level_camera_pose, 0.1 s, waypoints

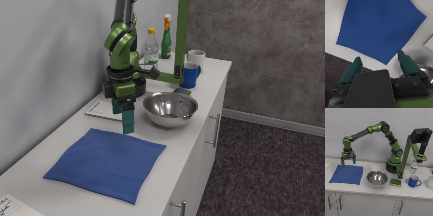R -88 461 765, 2 100 3, -38 -2 93, 94. Camera 1332, 2 48 88, 100 -4 0
R478615441502600503462498593094

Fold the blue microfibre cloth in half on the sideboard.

R471618430502600501483499598094
